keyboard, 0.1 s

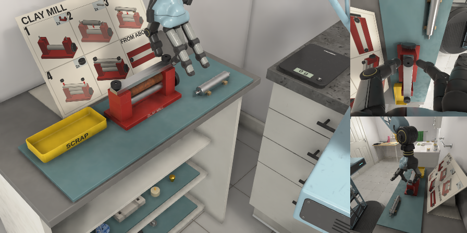R -19 586 998, 0 100 0, 70 0 -71, 39, tips 0 -32 175, 30 122 159, 0 30 178, -30 124 157. Camera 736, 1 63 77, 100 -1 0

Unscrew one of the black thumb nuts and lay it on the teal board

> e2 x8 thumb 0 2 0 middle 0 -2 0
